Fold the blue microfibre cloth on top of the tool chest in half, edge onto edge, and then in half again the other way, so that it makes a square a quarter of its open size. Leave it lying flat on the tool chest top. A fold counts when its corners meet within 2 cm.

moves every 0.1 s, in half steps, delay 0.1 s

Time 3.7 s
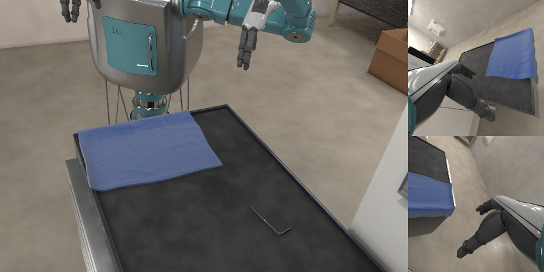C536 R431584493500600500467500406096t515488623i521606624m504606625e369544536 L538598472500600500533500594096t515512623i521394624m504394625e583597534

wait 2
Le496508491
Le494514482
Le495518485
Le494516482
Le494516482
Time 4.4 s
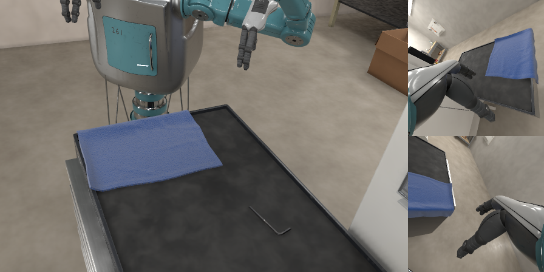C536 R431585493500600500467500406096t515488623i521606624m504606625e369544536 L538598472500600500533500594096t515512623i521394624m504394625e582600531

Le494518482
Le493514484
Le492514482
Le490516479
Le490516479
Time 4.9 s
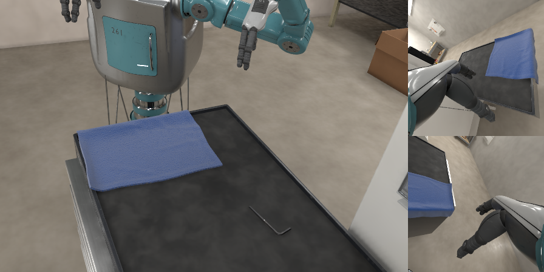C536 R431584493500600500467500406096t515488623i521606624m504606625e369544536 L538598472500600500533500594096t515512623i521394624m504394625e580605526

Le489518477
Le487518477
Le488514479
hold
hold
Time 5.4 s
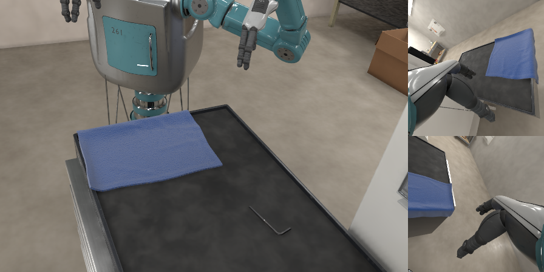C536 R431585493500600500467500406096t515488623i521606624m504606625e369544536 L538598472500600500533500594096t515512623i521394624m504394625e577609521

hold
R497506495509518498500t500501500i500499500m500499500e515484505 L488508489495506503500t500499500i500501500m500501500
R494512489520540494500t500506501i500494501m500493500e528482502 L474520476488512508500t500494501i500506501m500507500e497522512
R494518482525556489500t500512501i500489501m500488500e538488496 L465532464485518511500t500488501i500511501m500512500
R490524479526568485500t500515501i500486501m500488500e538492494 L457538454485522511500t500492501i500512501m500512500
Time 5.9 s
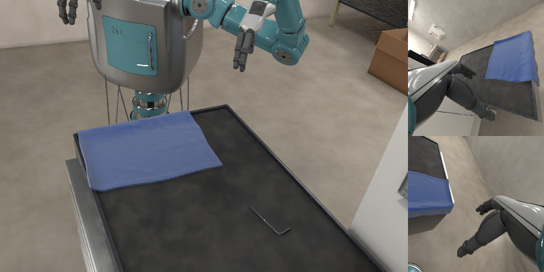C536 R431586491504599509450510414095t515492624i521601625m504602625e374541536 L534600469496600495538506592095t515508624i521399625m504398625e576612522

R489524477522576482500t500513500i500488500m500488500e535500487 L451542442488524510500t500494500i500505500m500505500
R492524478520580482500t500512500i500489500m500488500 L448546436490528510500
R494528478516582483500t500513500i500489500m500488500 L449548432492528509500t500489501i500505501m500503500e489506483
R497530477512582484500t500513500i500489500m500488500 L450546430497528505500t500498500i500502500m500502500e493486474
R498526479507578485500t500511500i500488500m500488500 L455540435500526500500t500492500i500505500m500503500e500462471
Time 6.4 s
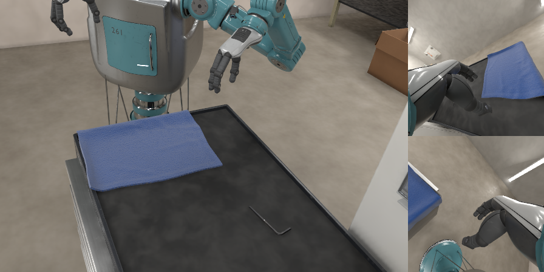C536 R429593486531594515410534472054t515513624i521581626m504582625e381545531 L520612452486598489558517579073t515496625i521409626m504408625e574614519

R501524484505572487500t500509500i500493500m500489500 L462536441500522498500t501482499i500511500m500506500e497456467
R503522484504568491500t501508499i500493499m500497499 L467534442503520497500t500499500i500500499m500501500e481478453
R504524482504568493500t500499500i500497500m500498500 L471534443505518495500t500508500i500496500e460512438
R506524481502570492500t500499500i500499500 L469536442506518493500t499512500e447528433
R510524480502576492500t501513497i500491498m500494499 L469548446504518491500i500497500
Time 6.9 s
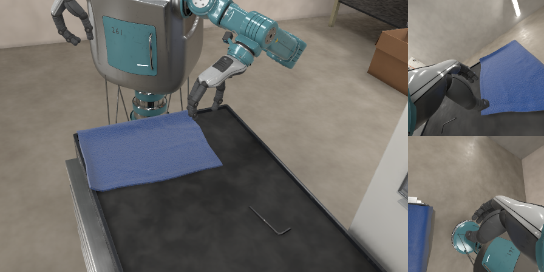C536 R431600480543590492417543535033t516523624i521570625m504572625e383549527 L510623437488599496574512567068t515493625i521411626m504410625e567611505

R513526478502580492500t500501500i500499500m500498500e501536478 L473560453504516489500
R515526479503576495500t500507499i500495499m500497499e500550469 L481568463504512491500
R514522481505566497500t499494501i500504501m500501500e503546476 L487570475504508493500
R514516484504552499500m500501501e509530486 L495562487501504494500
R511512488502538498500 L499548494501502496500
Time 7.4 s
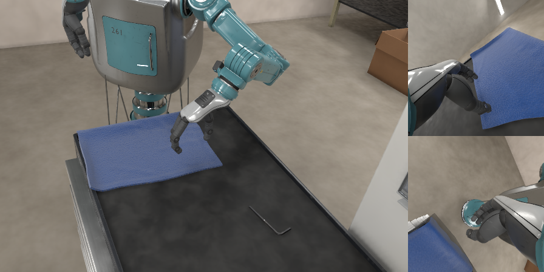C536 R434606474534588468458545579026t515527624i521567625m504568625e385559521 L505639427496600502582502558072t515497625i521409626m504410625e557618498

R506506493500522498500 L500528498
L500510500
hold
hold
L500500500
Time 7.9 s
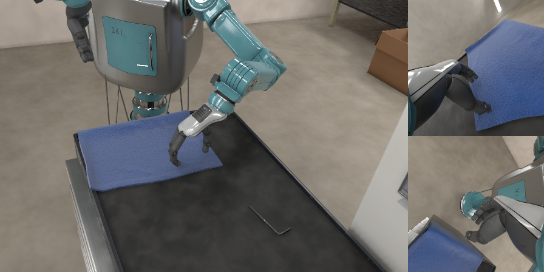C536 R435607472530588464470545584030t515524624i521569625m504569626e385559521 L505644427497600502582501557072t515497625i521409626m504410625e557619498

L500512500500498498500
L500522500
L500518498
L500510498
L500506500
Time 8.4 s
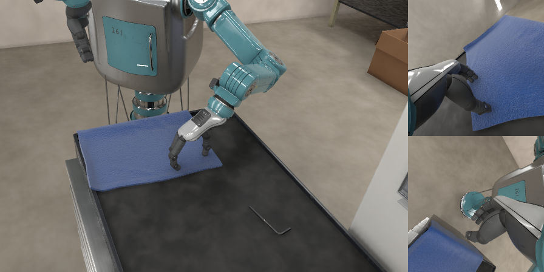C536 R435607472530588464470545584030t515524624i521569625m504569626e385559521 L505648426498600502582501558072t515497625i521410626m504410625e557620499

L502506500
L514506493
L528506485
L541506478500498500500
L551506474
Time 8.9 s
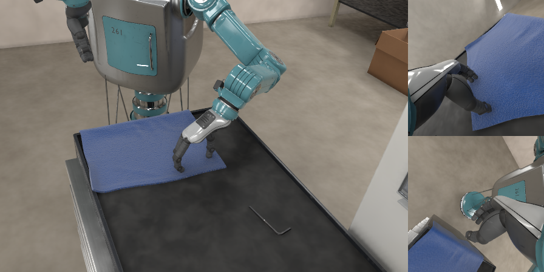C536 R435607472530588464470545584030t515524624i521569625m504569626e385559521 L510648424498600501581501558073t516497625i521409625m504409625e557619498

L557506471500498498500
L562508468500498498500t499501499
L562508466
L562508468500498498500
L555508471
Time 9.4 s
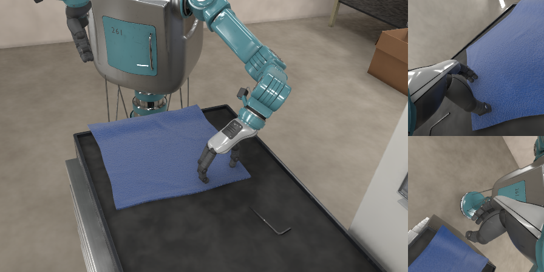C536 R435607472530588464470545584030t515524624i521569625m504569626e385559521 L525648415498600501580501560073t515497624i521409625m504409625e555616495

L551508474500498498500m499500501
L543508479
L534508483t499500501
L521508490
Lm499501500
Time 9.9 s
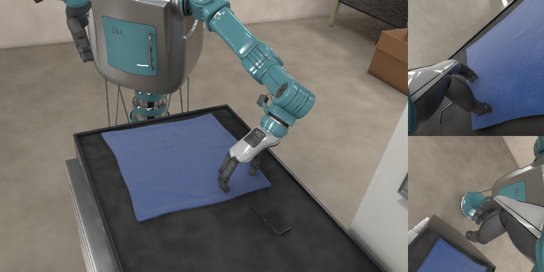C536 R435607472530588464470545584030t515524624i521569625m504569626e385559521 L535648410497600501580501560074t515497624i521409625m504408626e551612491

hold
hold
R505506497506510499500 L489484494500500498500t499496500i500505500m500505500
R509512494511522496500 L474458488498500498500t500490500i500511500m500511500
R513516488516532493500 L457442483495502495500t500490500i500512500m501512500
R515518487518540492500 L445438480491502494500t500490500i500512500m500512500
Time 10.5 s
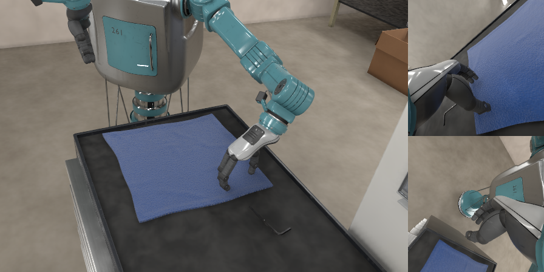C536 R436608471528590466480540589030t515524624i521569625m504569626e388562520 L531642408499600500580500560059t515491625i521417626m504416625e549609489

R518524481519548490500 L438448476491502494500t500491500i500512500m500512500
R519526478519552490500e517544485 L436464472491504492500t500491500i500505500m500505500
R518526475517554487500 L435480470491504492500t500492500i500505500m500505500
R520526474515554487500 L435492470491502494500t501486497i500511497m500506498
R520524472513554486500 L435498470489502494500t500499500i500502500m500502500
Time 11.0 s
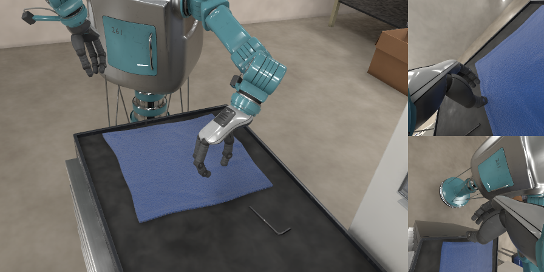C536 R440615466522593470527524593030t515524624i521569625m504569626e392572516 L514632401506600492582500558033t515478625i521430625m504429625e540606483

R521524470513554486500 L435500470489504494500t500495499i500503500m500502500
R519526467513556486500 L433498469489504494500t499503501i500495501m500499501
R520526465511556486500 L435496468489504494500m500499500
R520524463509554488500 L436496466489502494500
R519526461509554488500 L436498466489502494500
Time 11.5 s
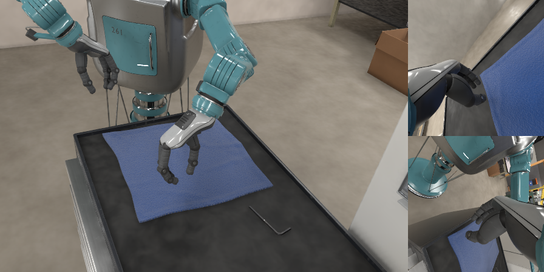C536 R446622457518594471572508569030t515524624i521569625m504569626e392579515 L497631393512598482583500555029t515475624i521431625m504431625e527603478

R519534457509554486500 L436504466489504494500t500501500
R519546457509552486500 L438516466489504494500
R516562465506544489500 L449536471491502494500
R510572472504534493500 L464554478493502496500
R506566481503520497500 L479556485
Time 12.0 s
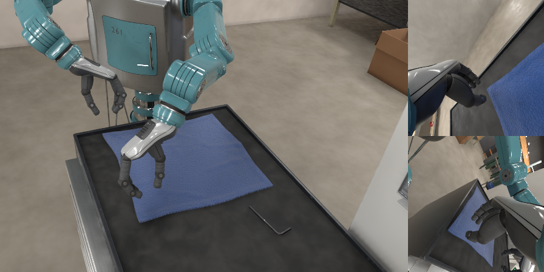C536 R450634447515594471595494530030t515524624i521569625m504569626e391588514 L482636384517595474585500553030t515476624i521430625m504430625e511600475

R504554491 L491550492498500500500
R501530496 L498528498
R500510500
R500500500500500500500
L500500500
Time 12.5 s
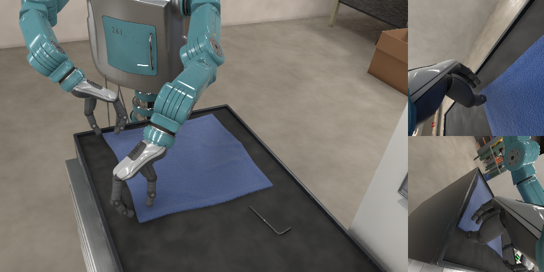C536 R451644445514595471597493524030t515524624i521569625m504569626e393592514 L480645383517595472585500553030t515476624i521430625m504430625e509602475

hold
hold
R498506502498500500500 L499502506
R498514502 L498508508498500500500
R498522498 L502518502
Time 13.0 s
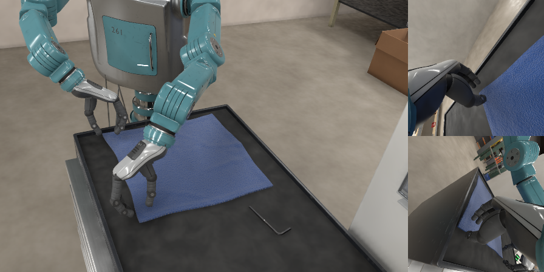C536 R451644445515594471597493524030t515524624i521569625m504569626e392593514 L479645383517595472585501553030t515476624i521430625m504430625e511605476

R503522495 L505522497
R503516497 L503516497
R500510498 L503512497
L503512497
Rt501500501
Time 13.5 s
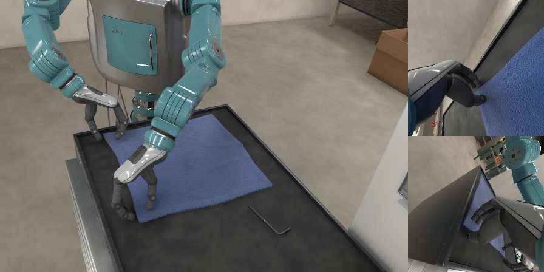C536 R451648445515594470597492524030t514524624i521569625m504569626e394595514 L480648383516594471585501553030t515476624i521431625m504430625e509604476

Lt501500500i500499501
hold
hold
Rt501503500i500498500m500496499 Lt501497500i500502500m500502500
Rt501505500i500495500m500494500 Lt500495500i500505500m500505500
R500508498 L504512499
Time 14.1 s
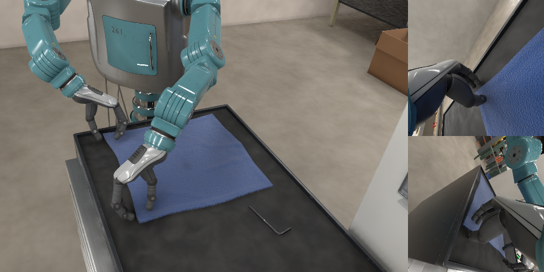C536 R451648445514594470597493524027t515525625i521568625m504566625e394595514 L479648383516594471585502553027t515474624i521432625m504432625e510604476

Rt500506500i500495500m500495500 Lt500495500i500505500m500505500
Rt501506500i500495500m500494500 Lt500495500i500506500m500505500
Rt501506500i500495500m500494500 Lt500495500i500506500m500505500
Rt501506500i500494500m500494500 Lt500495500i500507499m500505500
Rt501506500i500494500m500494500 Lt500495500i500509499m500505500
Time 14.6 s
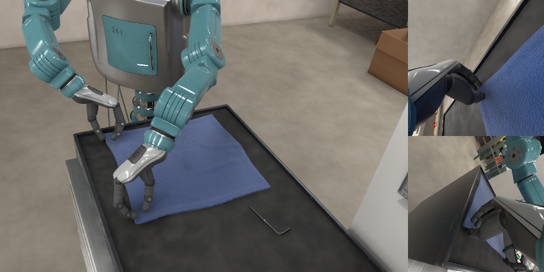C536 R451648445515594470597492524013t515533625i521562626m504558626e394595514 L479648383516594471585502553015t515468625i521436626m504440625e510605476

R498508498500500500500t501506499i501498499m500494499 Lt500495500m500505500
Rt500507499m500494499 Lt500494500i501507499m500505500
R498510498t500507499m500494499 Lt500494500i501508499m500505500
Ri500499500m500495500 Lt500494499i500508499m500505500
Rt501505500 Lt500493499i500507499m500505500
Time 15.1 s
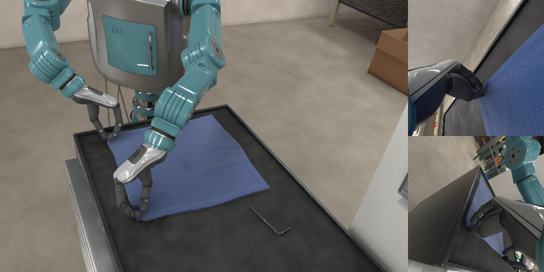C536 R451648445516594470597492524000t514540624i521562625m504549625e394595514 L479647383516594471585502553000t515461625i521444626m504448625e510605476

Rt501505500 Lt500493500i500508499m500505500
Rt501506500 Li500507499m500504500
R498510498t501506500 Lt500495499i500507498
Rt501509496i500494498m500496498 Lt502482493i498515494m501508496
Rt503526489i499481494m501490495 Lt504466484i497522489m502512493
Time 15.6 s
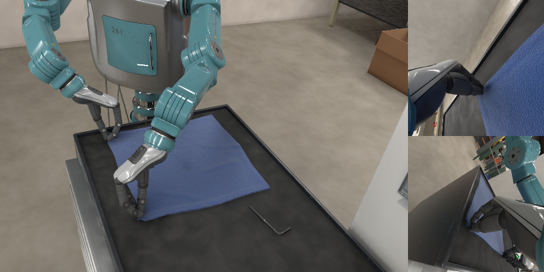C536 R451648445516594470597492524000t514543625i521561626m504549626e394595514 L480648383516594471585502553000t514457625i521451625m504452626e510605476

Rt506539478i498473488m502485491 Lt507455474i496528483m502516490
Rt506540477i498473487m502485491 L504512499
R498510500t505534479 Lm503514491
Rt506525483i497480489m501493496 Lt508461476i496525485
Ri497482490
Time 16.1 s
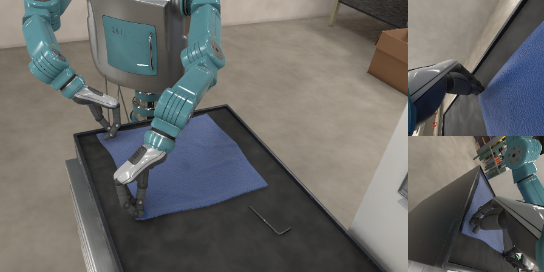C536 R451648445515594470597492524000t514560619i522551622m505540621e394595514 L480648383516594471585502553000t513451624i521454624m504452626e510604476

hold
Lm502516490
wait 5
R498502500t505517489i498486493m500497498 L504508501t507468481i497520488m502511492
R498498500t503495500i499499499m499510502 L504504501t504491494i499502497m501497498
R498490498t502474505i500514503m499522505 L502496500t502518501i501483502m500481502
R500484500t502467506i500518503m499526505 L502490498t503524502i500481502m499482500
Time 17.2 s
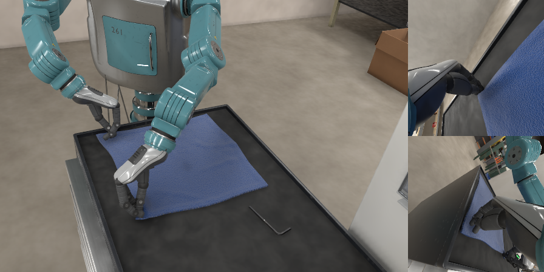C536 R451648445515594470597492524000t514560618i521552623m505540620e394595514 L480648383517594472585501553000t513450622i522451624m503448625e510604476

R500480500m499524506 L500482498t503525502i500483501m500486500
R498482500t501466509 L500482502t501514501i499490500m501493499
R500490500
L502498500
Rt500467509i500516504
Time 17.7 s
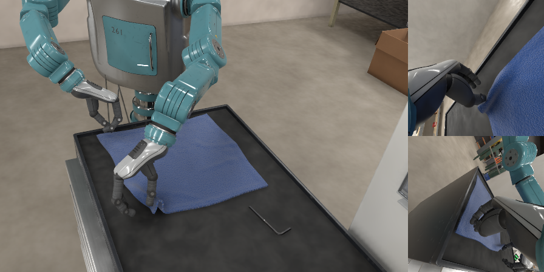C536 R451644445515594470597492524000t514557615i522555622m505543615e393593514 L480644383517594472585501553030t515476625i521431626m504431625e510603476

Rt500466508i501516504m498522510
Rt498483502i500505501m499515504
hold
R500500500t500499501
R500498500e495502497 L500498500e503506497
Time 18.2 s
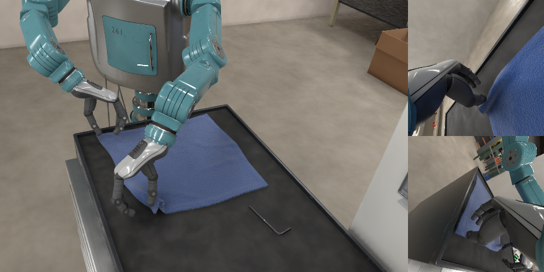C536 R451644444515594470597492524031t514524623i522570626m503569625e393593514 L480644383517594472585501553030t515476625i521431626m504430625e510603476

Rt501501501i499499499m501500500e487504495 Le509516496
Re481506492 Le514526493
R500498500e477508491 Le516532491
Re476512489 L500498500e517536489
Re476512489 Le515536487
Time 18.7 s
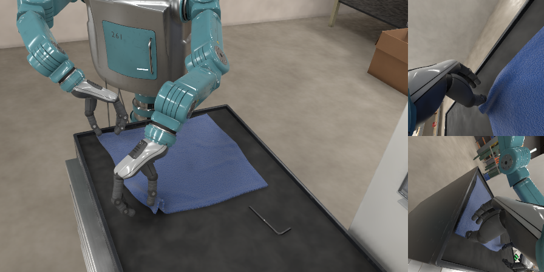C536 R451643445515594470597492524030t515524624i521569625m504570625e388595512 L480644383517594472585501553030t515476625i521431626m504430625e514610474

R500500500e480512488 Le513536486
Re482512490 L500500500e511532488
R500500500e486514491 Le509528488
R500502500e490512492 L500500500e506520491
Re493508494 L500504500e504514493
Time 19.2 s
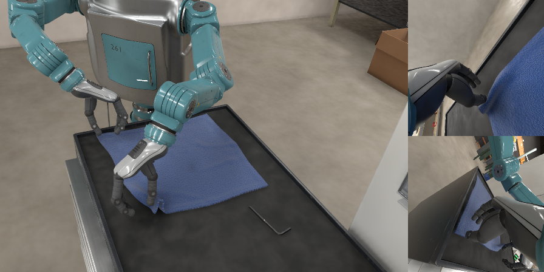C536 R451644445515594470597492524030t515524624i521569625m504570625e384598509 L480644383517594472585501553030t515476625i521431626m504430625e517619471

L500502500e501506496
hold
hold
hold
R502500498507506504500t500503500i500499500m500498500 L484498490507494504500t500496500i500503500m500502500
